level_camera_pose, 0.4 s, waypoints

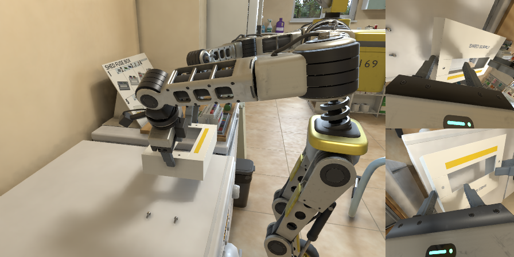R -8 305 756, -12 88 -47, -21 -48 -85, 66. L -49 305 577, 11 87 47, 21 -49 85, 66. Base. Camera 1277, 0 39 92, 100 1 0
R498576439488588453479452415066 L488576394511587547521451585066 B500500500

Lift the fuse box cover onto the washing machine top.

R497583434488586451479450416064 L487583392512587549521450584064
